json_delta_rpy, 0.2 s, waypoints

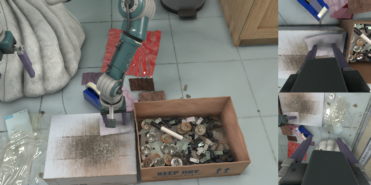R 330 -131 398, 0 0 -100, 0 -100 0, 80. L 359 121 132, 0 0 -100, -8 100 0, 49. Camera 799 181 986, -55 3 -84, 6 100 -1

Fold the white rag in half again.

{"right": {"position": {"x": 0.0, "y": 0.1, "z": 0.0}}, "left": {"position": {"x": -0.1, "y": 0.3, "z": -0.6}, "rotation": {"roll": -0.1, "pitch": -0.1, "yaw": -0.2}, "grip": 0.52}}
